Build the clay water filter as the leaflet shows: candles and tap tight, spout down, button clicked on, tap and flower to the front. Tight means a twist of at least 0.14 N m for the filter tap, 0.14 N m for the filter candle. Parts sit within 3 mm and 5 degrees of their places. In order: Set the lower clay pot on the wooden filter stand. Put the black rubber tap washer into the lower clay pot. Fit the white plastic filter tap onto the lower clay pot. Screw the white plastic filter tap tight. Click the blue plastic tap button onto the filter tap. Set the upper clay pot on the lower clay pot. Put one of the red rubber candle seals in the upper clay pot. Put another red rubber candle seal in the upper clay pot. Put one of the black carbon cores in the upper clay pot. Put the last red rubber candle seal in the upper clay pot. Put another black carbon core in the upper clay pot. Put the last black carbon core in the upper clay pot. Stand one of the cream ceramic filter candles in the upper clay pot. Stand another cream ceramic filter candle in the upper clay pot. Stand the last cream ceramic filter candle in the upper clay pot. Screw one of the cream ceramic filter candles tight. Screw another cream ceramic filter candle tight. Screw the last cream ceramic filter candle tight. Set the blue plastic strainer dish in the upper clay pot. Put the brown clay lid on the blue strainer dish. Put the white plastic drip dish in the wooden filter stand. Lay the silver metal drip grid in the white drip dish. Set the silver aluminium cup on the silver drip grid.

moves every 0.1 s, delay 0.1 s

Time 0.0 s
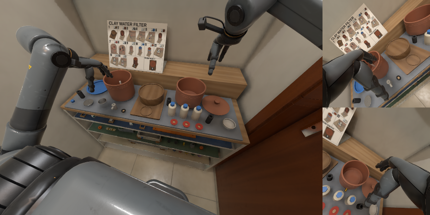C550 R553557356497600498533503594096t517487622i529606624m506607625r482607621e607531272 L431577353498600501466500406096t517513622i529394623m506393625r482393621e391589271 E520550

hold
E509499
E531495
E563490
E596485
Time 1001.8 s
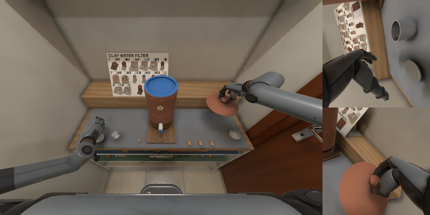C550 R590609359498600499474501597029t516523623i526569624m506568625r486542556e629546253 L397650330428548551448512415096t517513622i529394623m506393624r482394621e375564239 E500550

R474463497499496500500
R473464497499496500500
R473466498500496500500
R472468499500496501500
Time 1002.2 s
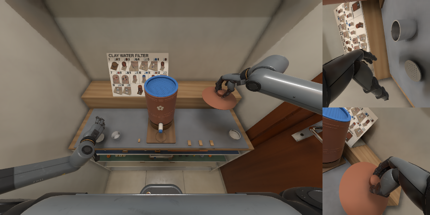C550 R579594358498600498468501595029t516523623i526569624m506567625r486542556e628543255 L398650330428548551448512415096t517513622i529394623m506393624r482394621e375564239 E500550

R470469499500496501500
R469471500500496500500
R468473501500495500500
R467475502500494500500
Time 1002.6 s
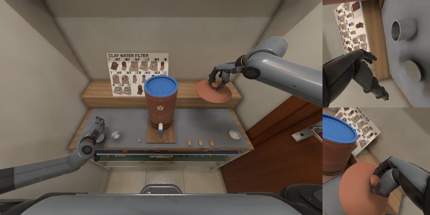C550 R565582358498600498462501592029t516523623i526569624m506567625r486542556e626546262 L398650330428548551448512415096t517513622i529394623m506393624r482394621e375564239 E500550

R467477502500495500500
R467479502500495500500
R466483502500495500500
R464487502501495501500e488504525
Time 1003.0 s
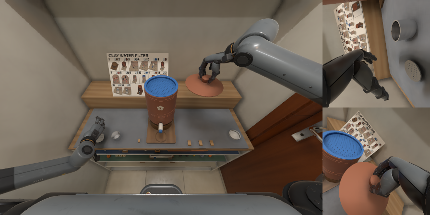C550 R551574359498600497455502589029t516523623i526569624m506567625r486542556e622550274 L398650330428548551448512415096t517513622i529394623m506393624r482394621e375564239 E500550

R463490503501495501500
R463492503500495500500
R463495504500495500500
R463497505501495500500
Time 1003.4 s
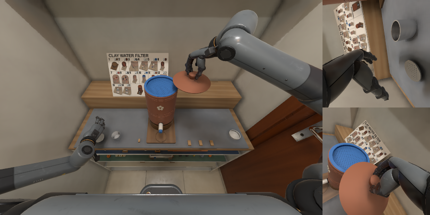C550 R534571361498600497448501585029t516523623i526569624m506567625r486542556e614552285 L398650330428548551448512415096t517513622i529394623m506393624r482394621e375564239 E500550

R464498505501495500500
R465498504500495501500
R468499503500496501500
R472499503501497500500
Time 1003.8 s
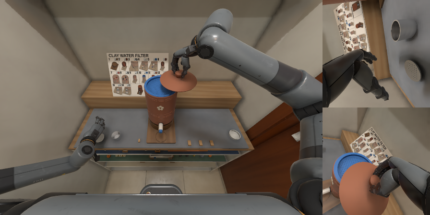C550 R519572363498600497442501581029t516523623i526569624m506567625r486542556e605554295 L398650330428548550448512415096t517513622i529394623m506393624r482394621e375564239 E500550

R476500502501497500500
R479502501
R481502501500498501500
R483502501
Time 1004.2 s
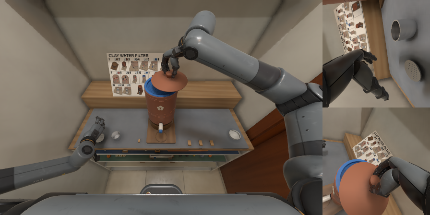C550 R509573364498600497439501579029t516523623i526569624m506567625r486542556e598555300 L398650330429548551448512415096t517513622i529394623m506393624r482394621e375564239 E500550

R485502501500498500500
R486502500
R488501499
R491501499501499500500
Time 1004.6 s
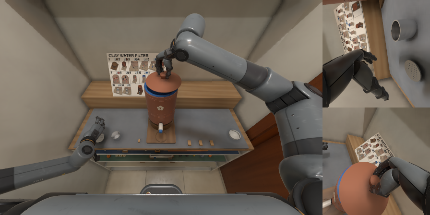C550 R503575364498600497437501578029t516523623i526569624m506567625r486542556e594556303 L398650330429548551448512415096t517513622i529394623m506393624r482394621e375564239 E500550

R494499500
R496499499e499497501
hold
R500498499
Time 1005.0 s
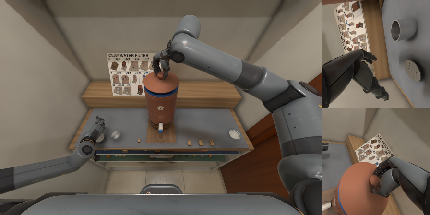C550 R501575364499600498437501577029t516523623i526569624m506567625r486542556e593555304 L398650330429548551448512415096t517513622i529394623m506393624r482394621e375564239 E500550

hold
hold
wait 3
R500497498
hold
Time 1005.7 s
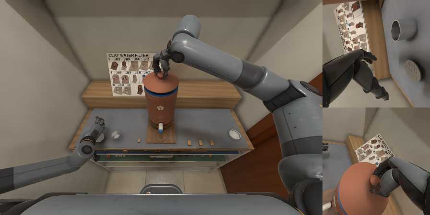C550 R501575364498600498437501577029t516523623i526569624m506567625r486542556e593555304 L398650330429548551448512415096t517513622i529394623m506393624r482394621e375564239 E500550

hold
hold
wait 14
Rm500486495
hold
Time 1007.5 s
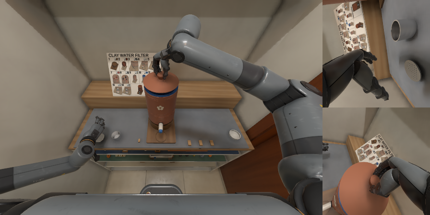C550 R501575364498600498437501577029t516523623i526569624m506567625r486542556e593555304 L398650330429548551448512415096t517513622i529394623m506393624r482394621e375564239 E500550

hold
hold
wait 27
R501500499
R501501499
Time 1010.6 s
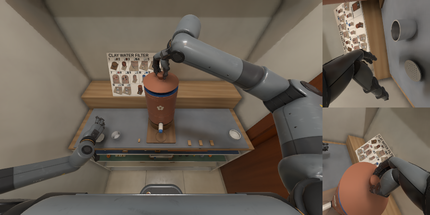C550 R501575364498600498437501577029t516523623i526569624m506568625r486542556e593556303 L398650330429548551448512415096t517513622i529394623m506393624r482394621e375564239 E500550

R501502499
R501503499
R501504499
R501504499
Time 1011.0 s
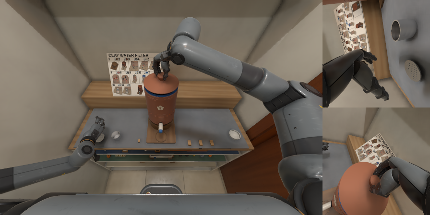C550 R501577364498600498437501577029t516523623i526569624m506568625r486542556e593557303 L398650330429548551448512415096t517513622i529394623m506393624r482394621e375564239 E500550

R500503499
R500502499
R500502499
R500502499
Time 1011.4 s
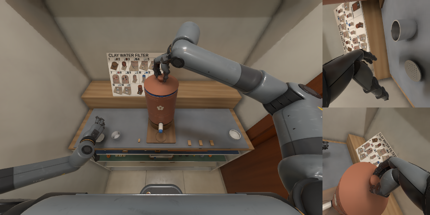C550 R501579364498600498437501577029t516523623i526569624m506568625r486542556e594558303 L398650330429548551448512415096t517513622i529394623m506393624r482394621e375564239 E500550

R500501499
R500501499
R500501499
hold
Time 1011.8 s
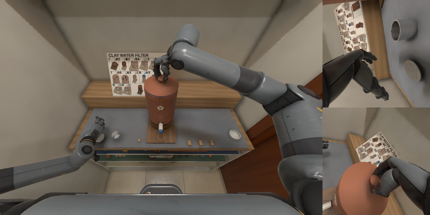C550 R501581364498600498437500577029t516523623i526569624m506568625r486542556e594558303 L398650330429548551448512415096t517513622i529394623m506393624r482394621e375564239 E500550

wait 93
R499500499
R499502499t503521495i500490498m500489496
Rt501507499i500497499m500496499
Rt500499500i500501500m500501500
Rt500499500i500501500m500501500
Rt500498500i500502500m500502500
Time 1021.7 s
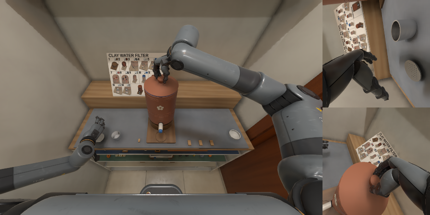C550 R501581364498600498437500578032t516521624i526570624m506569625r486542556e593558303 L398650330429548551448512415096t517513622i529394623m506393624r482394621e375564239 E500550

Rt500498500i500502500m500502500
Rt500495500i501506500m500507500r500499502
Rt501491500i501511500m500512499r500499505
Rt501491500i501510500m500512499r500499505
